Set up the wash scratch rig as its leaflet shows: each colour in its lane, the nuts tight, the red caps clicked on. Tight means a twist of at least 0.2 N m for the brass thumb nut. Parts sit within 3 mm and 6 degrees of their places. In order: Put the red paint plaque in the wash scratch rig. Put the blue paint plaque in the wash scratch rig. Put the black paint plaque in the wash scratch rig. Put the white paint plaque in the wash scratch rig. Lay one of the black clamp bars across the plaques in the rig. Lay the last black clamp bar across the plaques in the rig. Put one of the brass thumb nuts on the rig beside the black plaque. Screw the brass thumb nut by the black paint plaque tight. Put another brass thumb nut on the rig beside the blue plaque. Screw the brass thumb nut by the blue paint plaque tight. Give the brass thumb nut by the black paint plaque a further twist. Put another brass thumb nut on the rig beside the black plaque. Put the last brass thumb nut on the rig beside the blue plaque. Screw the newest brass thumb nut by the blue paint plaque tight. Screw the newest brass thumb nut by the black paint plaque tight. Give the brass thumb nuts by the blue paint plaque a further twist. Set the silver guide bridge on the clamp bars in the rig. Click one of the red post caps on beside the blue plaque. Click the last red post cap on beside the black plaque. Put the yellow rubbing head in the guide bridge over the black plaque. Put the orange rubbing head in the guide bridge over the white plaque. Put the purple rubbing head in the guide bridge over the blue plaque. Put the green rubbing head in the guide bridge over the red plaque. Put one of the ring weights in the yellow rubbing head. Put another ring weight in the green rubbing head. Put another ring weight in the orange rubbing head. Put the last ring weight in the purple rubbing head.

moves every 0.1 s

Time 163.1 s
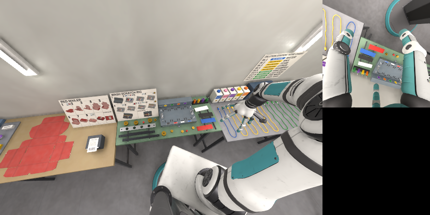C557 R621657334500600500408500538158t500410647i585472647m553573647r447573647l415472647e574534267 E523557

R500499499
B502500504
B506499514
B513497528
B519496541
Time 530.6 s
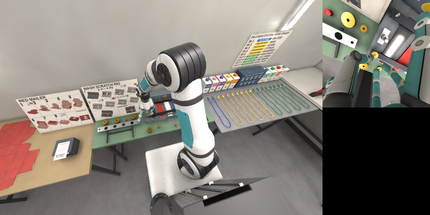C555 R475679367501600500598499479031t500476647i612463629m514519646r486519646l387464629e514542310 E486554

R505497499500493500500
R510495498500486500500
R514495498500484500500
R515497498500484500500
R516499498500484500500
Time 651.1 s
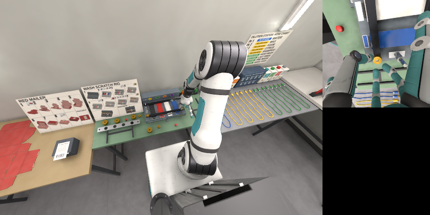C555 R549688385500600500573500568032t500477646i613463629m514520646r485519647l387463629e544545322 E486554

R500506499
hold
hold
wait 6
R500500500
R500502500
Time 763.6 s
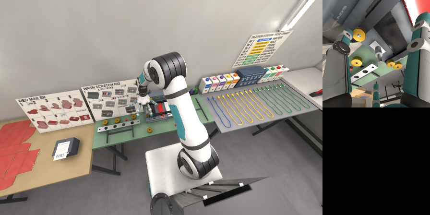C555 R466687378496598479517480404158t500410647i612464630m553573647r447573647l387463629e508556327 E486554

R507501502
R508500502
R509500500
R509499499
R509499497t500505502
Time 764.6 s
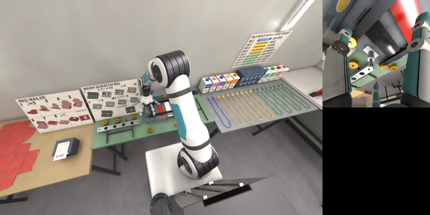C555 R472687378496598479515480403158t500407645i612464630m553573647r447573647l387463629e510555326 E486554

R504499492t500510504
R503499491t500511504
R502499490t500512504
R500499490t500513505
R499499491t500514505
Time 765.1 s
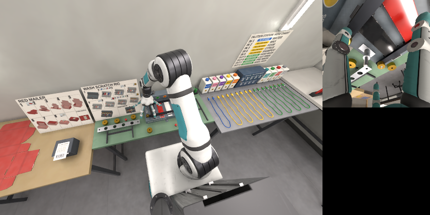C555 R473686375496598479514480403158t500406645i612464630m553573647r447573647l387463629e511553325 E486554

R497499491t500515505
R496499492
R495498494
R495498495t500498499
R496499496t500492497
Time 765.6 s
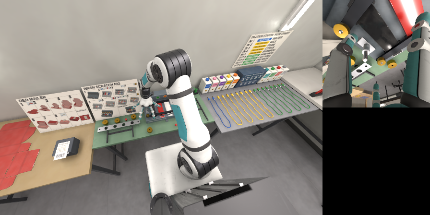C555 R472686373496598479514479403157t500420650i612464630m553573647r447573647l387463629e510552324 E486554

R496499498t500491497
R495498499t500493498
R494498500t500492498
R494499501t500491497
R494499503t500490496
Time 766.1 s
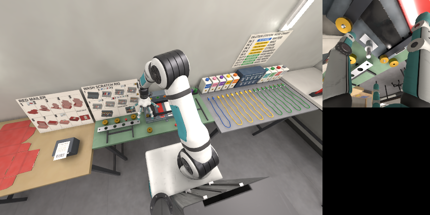C555 R468686372496597478515479403158t500415649i612464630m553573647r447573647l387463629e509553324 E486554

R495499504t500490496
R495499505t500488495
R495499506t500486494
R498500506t500486494
R500499507t500487494
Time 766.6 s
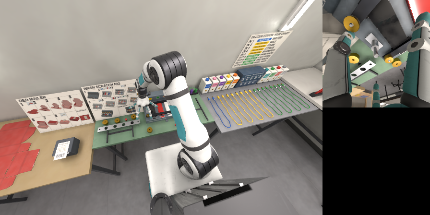C555 R466686373496597478516478404158t500411647i612464630m553573647r447573647l387463629e508555325 E486554

R502499507t500490496
R502499508
Rt500488495
hold
Rt500501500
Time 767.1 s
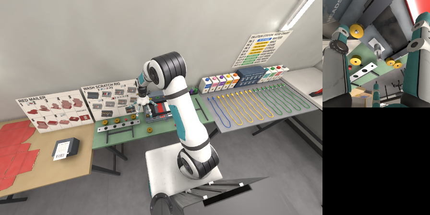C555 R465687376496597478516479404158t500400642i612464630m553573647r447573647l387463629e507556326 E486554

R501499499t500508504
Rt500509504
Rt500509504
Rt500508503
Rt500507503
Rt500507503
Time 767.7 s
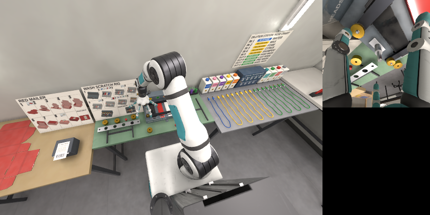C555 R465687376496598479516479403158t500408646i612464630m553573647r447573647l387463629e507556326 E486554

hold
R504500501t500506502
R505500504
R506501504
R507501503
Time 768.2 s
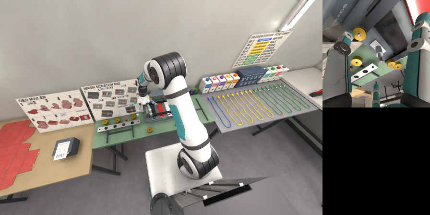C555 R466687378496598479517480404158t500413648i612464630m553573647r447573647l387463629e508556327 E486554

R509501503
R510500502t500500501
R511500502t500499500
R510500500t500502501
R509499498
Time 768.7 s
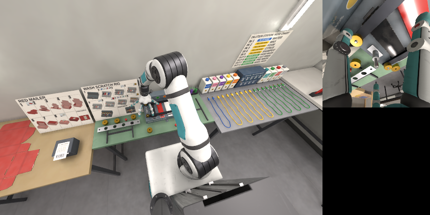C555 R469687379496598479517480404158t500408646i612464630m553573647r447573647l387463629e509556327 E486554

R507499497
R507499496
R507499495t500506502
R507499494t500507502
R506499493t500508502
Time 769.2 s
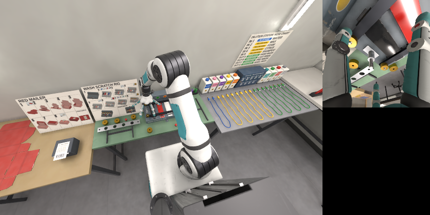C555 R472687378496598479515480403158t500406645i612464630m553573647r447573647l387463629e510555327 E486554

R505499492t500509503
R504498491t500510503
R503498491t500511504
R502499491t500512504
R500499491t500512504
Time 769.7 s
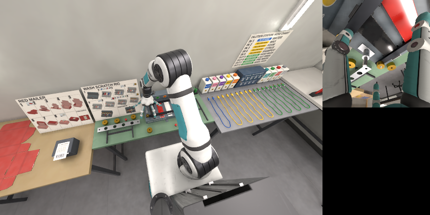C555 R473687375496598479514479403158t500411647i612464630m553573647r447573647l387463629e511553325 E486554

R497499492
R496499493
R496499494t500500501
R495499495t500500501
R494498495t500500501
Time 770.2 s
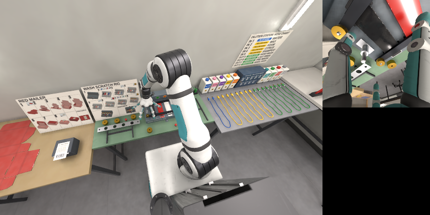C555 R472687372496598478514479403158t500417649i612464630m553573647r447573647l387463629e510553324 E486554

R494498496t500497499
R495498498t500495498
R496498499t500494498
R496498500t500493497
R495499501t500493497
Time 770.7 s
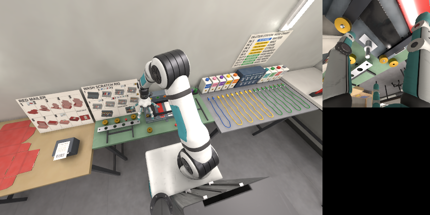C555 R469686371496597478515479403158t500415649i612464630m553573647r447573647l387463629e509553324 E486554

R495499503t500492496
R495499504t500491496
R496500505t500489496
R497500505t500488496
R498500506t500486495
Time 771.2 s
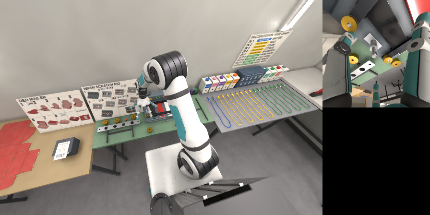C555 R466687373496597478516478404158t500414648i612464630m553573647r447573647l387463629e508554325 E486554

R500499505t500487495
Rt500487494
Rt500486494
hold
Rt500486494
R502499505t500485494
R503499506t500485493
R503499507
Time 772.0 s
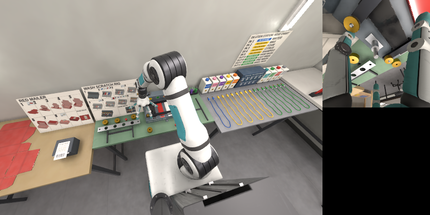C555 R466687373496597477517478404158t500413648i612464630m553573647r447573647l387463629e508555326 E486554

R502499507t500484492
Rt500482492
Rt500481491
hold
Rt500482491
R503499506
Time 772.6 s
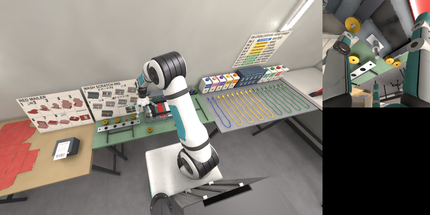C555 R466687374496597477517478404158t500412647i612464630m553573647r447573647l387463629e508555326 E486554

hold
R504500507
R504500505
R502499502t500508504
Rt500513507
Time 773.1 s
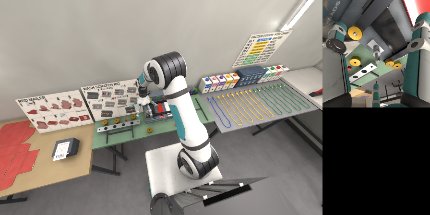C555 R466687376496597478516479403158t500399641i612464630m553573647r447573647l387463629e508556326 E486554

Rt500513507
Rt500510505
Rt500510505
R502500498t500511504
Rt500512504
Rt500512504
Rt500512504
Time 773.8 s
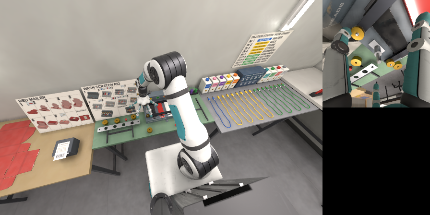C555 R466687376496598479516480403158t500406645i612464630m553573647r447573647l387463629e508556326 E486554

Rt500512505
Rt500512504
R501499498t500512504
R499499500
R498499500
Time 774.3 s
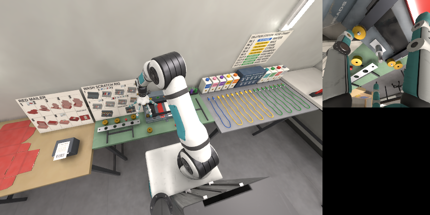C555 R465687377496598479516480403158t500413648i612464630m553573647r447573647l387463629e507556326 E486554

R499500498
R500500496t500503501
R500500495t500499500
R501499495t500497499
R502499495t500494498
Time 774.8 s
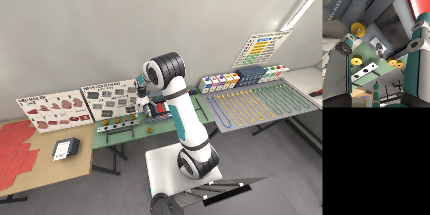C555 R464687375496598478515479403158t500418649i612464630m553573647r447573647l387463629e507556326 E486554

R503499497t500493498
R504499500t500494498
R505499502t500495498
R505499502t500495498
hold
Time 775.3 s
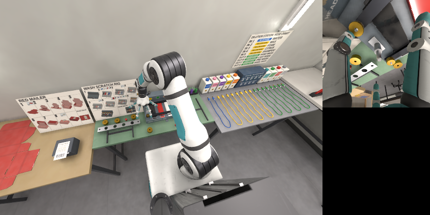C555 R465687375496597478516479404158t500413648i612464630m553573647r447573647l387463629e507556326 E486554

Rt500494498
hold
Rt500494498
Rt500494497
R504499502t500494497
R505499503t500494497
R505499504t500493497
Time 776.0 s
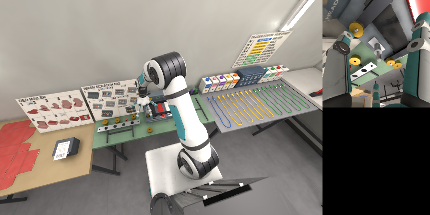C555 R466687376496597478518479404158t500412647i612464630m553573647r447573647l387463629e508556326 E486554

R506499504
Rt500492497
hold
hold
R505499502t500495498
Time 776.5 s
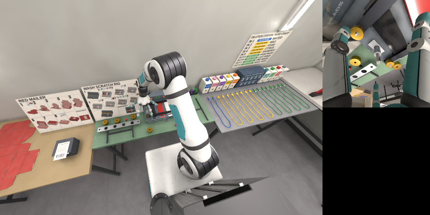C555 R467687377496597478517479404158t500403644i612464630m553573647r447573647l387463629e508556326 E486554

R504499500t500500499
R504499500t500503501
R504499500t500505502
Rt500506503
Rt500507504
Rt500508504
Rt500509504
R502499498t500510504
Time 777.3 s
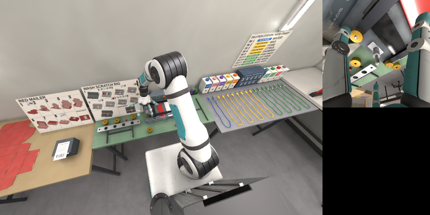C555 R467687377496598479516480403158t500404644i612464630m553573647r447573647l387463629e508556326 E486554

R501499500t500511504
R499499501t500512504
R497499501t500511504
R496498499t500510503
R496498496
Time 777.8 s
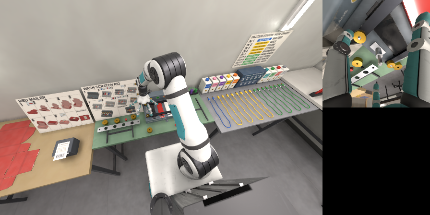C555 R466687378496598479515479403158t500412647i612464630m553573647r447573647l387463629e507557327 E486554

R496499494t500506502
R498499493
R499499492t500501501
R501499492t500499500
R502500493t500496499
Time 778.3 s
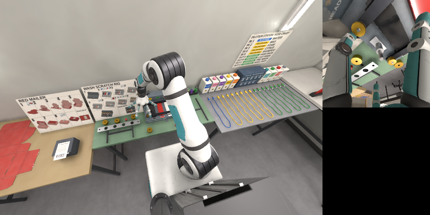C555 R464687375496598478515479403158t500416649i612464630m553573647r447573647l387463629e507556326 E486554

R504500496t500494498
R505500499t500495498
R506500500t500496498
R506499501t500496498
R507499502
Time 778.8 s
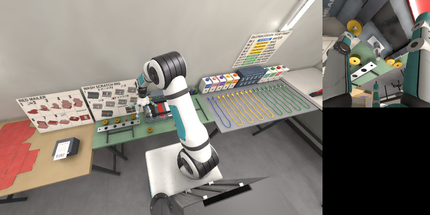C555 R466687374496598478517479404158t500412647i612464630m553573647r447573647l387463629e508555325 E486554

R508499503t500496498
Rt500495498
Rt500494498
Rt500493498
hold
R506499502t500493497
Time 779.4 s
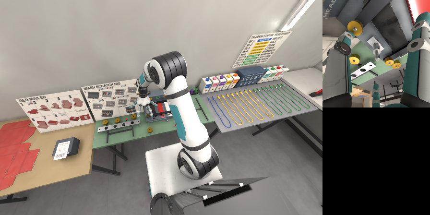C555 R467687375496597478519479404158t500412648i612464630m553573647r447573647l387463629e508555326 E486554

R506500503t500493497
R507500505
R507500506t500492496
R507500506t500491496
Rt500490496
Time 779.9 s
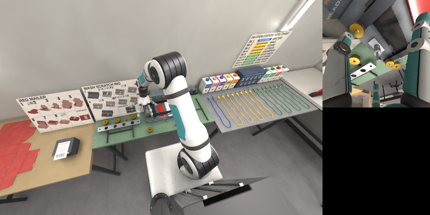C555 R467687376496597478520479404158t500414648i612464630m553573647r447573647l387463629e509556327 E486554

Rt500489495
Rt500488495
Rt500487495
Rt500487495
Rt500487494
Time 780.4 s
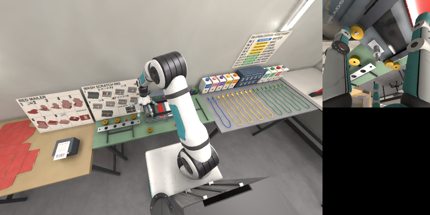C555 R468687377496598478519479404158t500402643i612464630m553573647r447573647l387463629e508556327 E486554

R506499502
R503498500t500501500
R502499500t500503502
R502499501t500505503
Rt500507504
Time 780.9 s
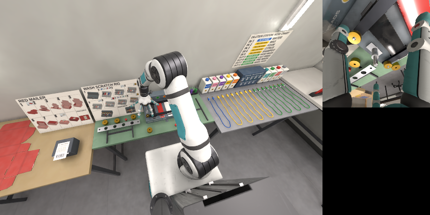C555 R468687378496598478516479403158t500402643i612464630m553573647r447573647l387463629e509556327 E486554

Rt500508504
Rt500509504
Rt500510504
R502500498t500510504
R501499500t500511504
R500498502t500512504
R499499502t500511504
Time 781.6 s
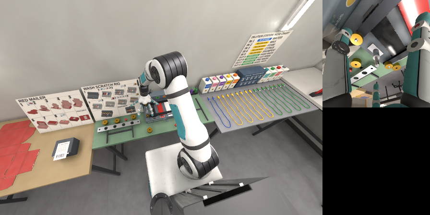C555 R468687379496598479515480403158t500408646i612464630m553573647r447573647l387463629e508556327 E486554

R497499501t500510503
R495499498
R494499495
R496499493
R497499492t500503502
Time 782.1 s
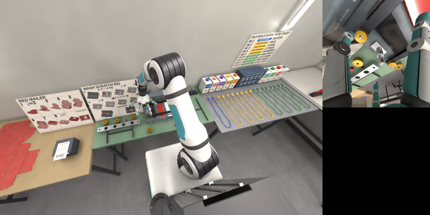C555 R465687378496598479515479403158t500414648i612464630m553573647r447573647l387463629e507557327 E486554

R498499492t500502501
R499499492t500501501
R501499492t500499500
R502499493t500496499
R503500496t500495498
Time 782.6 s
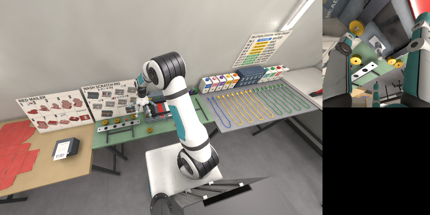C555 R464687374496598478515479403158t500414648i612464630m553573647r447573647l387463629e507555325 E486554

R504500499t500496498
R506499501t500497498
R508499502t500497499
R510499503t500497499
R511499503t500496499
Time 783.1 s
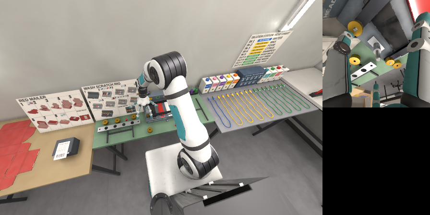C555 R466687375496597478517479404158t500412647i612464630m553573647r447573647l387463629e508555326 E486554

Rt500496498
Rt500495498
R508499502
Rt500494497
hold
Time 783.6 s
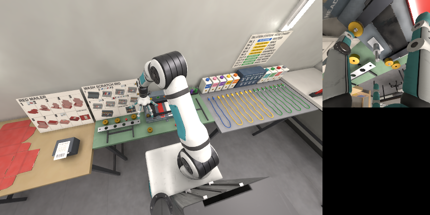C555 R467687375496597478521479404158t500413647i612464630m553573647r447573647l387463629e509555326 E486554

R508499503t500493497
R509498504t500492497
R510498505
R511499505t500491497
Rt500490496
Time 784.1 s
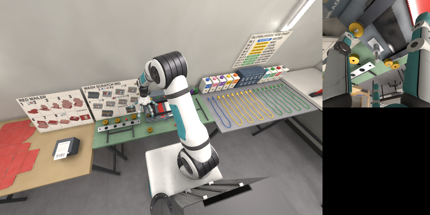C555 R468687376496597477523479405158t500414648i612464630m553573647r447573647l387463629e510555327 E486554

Rt500489496
Rt500489495
Rt500488495
R509499505t500487494
R509500506
R510500507t500486494
R510500508t500485493
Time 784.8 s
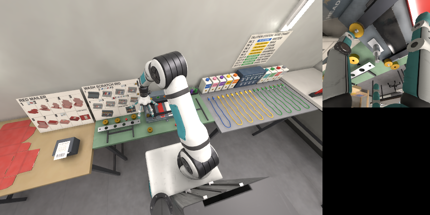C555 R468687377496597477523479405158t500414648i612464630m553573647r447573647l387463629e510556327 E486554

R510500508t500484493
R510500508t500483492
Rt500481491
Rt500480491
Rt500479490
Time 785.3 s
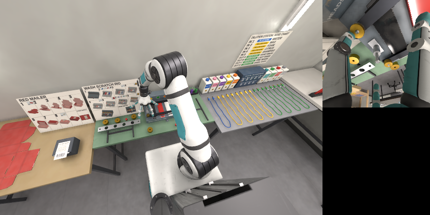C555 R468687377496597477524479405158t500415648i612464630m553573647r447573647l387463629e510556328 E486554

hold
hold
hold
hold
hold
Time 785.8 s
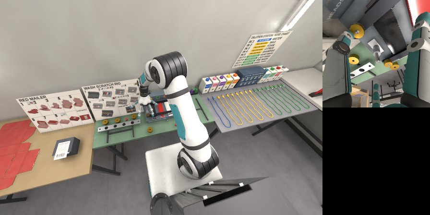C555 R468687377496597477524479405158t500413647i612464630m553573647r447573647l387463629e510556328 E486554

hold
R510500508
R511500509
R512500509
R511500507t500489494
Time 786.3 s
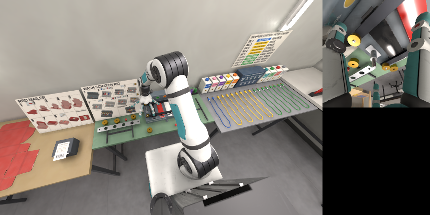C555 R470687379496597478519479404158t500396639i612464630m553573647r447573647l387463629e509556327 E486554

Rt500509505
Rt500513507
Rt500513507
Rt500507503
hold
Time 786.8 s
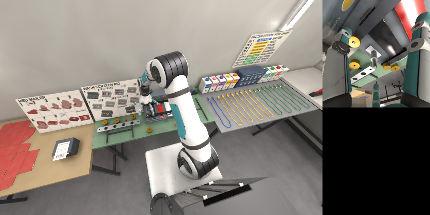C555 R470687379496598478515479403158t500407645i612464630m553573647r447573647l387463629e509556327 E486554

Rt500505502
R501498499t500505502
R500493501t500506502
R500486503t500506502
R505479503500500500500
R513476502500501500500
